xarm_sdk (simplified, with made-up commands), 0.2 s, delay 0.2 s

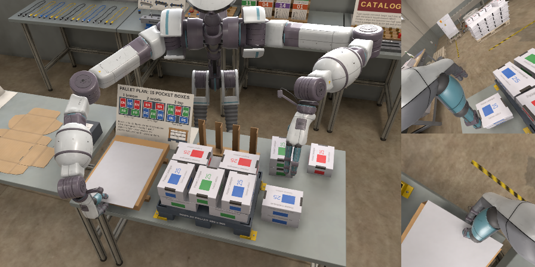R 715 -478 783, -79 19 -58, 56 -14 -82, 9, tips 22 42 153, 30 69 155, 6 72 154. L 741 289 1086, 0 -1 -100, -97 25 -1, 119, tips 22 14 152, 30 -130 153, 6 -130 155. Base. Camera 1657 38 2035, -74 -6 -67, -4 100 -5
right.set_servo_cartesian([714.9, -478.2, 782.6, -125.3, 0.0, 76.2])
right.set_gripper_position(61)
right.move_thumb(21.7, 41.6, 153.1)
right.move_index(29.8, 68.9, 154.7)
right.move_middle(5.9, 72.2, 154.5)
left.set_servo_cartesian([740.8, 288.8, 1085.8, -179.7, -0.5, -104.6])
left.set_gripper_position(850)
left.move_thumb(21.6, 13.6, 151.7)
left.move_index(30.2, -129.8, 153.5)
left.move_middle(6.3, -130.3, 154.6)
base.move(0.0, 0.0, 0.0)

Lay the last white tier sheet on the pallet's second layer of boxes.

right.set_servo_cartesian([714.9, -478.2, 782.7, -125.3, 0.0, 76.2])
right.set_gripper_position(0)
right.move_thumb(22.2, 49.9, 151.5)
right.move_index(29.4, 61.5, 153.3)
right.move_middle(5.9, 67.4, 153.1)
left.set_servo_cartesian([740.8, 288.9, 1085.7, -179.7, -0.5, -104.6])
left.move_thumb(21.6, 13.3, 151.8)
left.move_index(30.2, -129.9, 153.8)
left.move_middle(6.3, -130.5, 154.6)
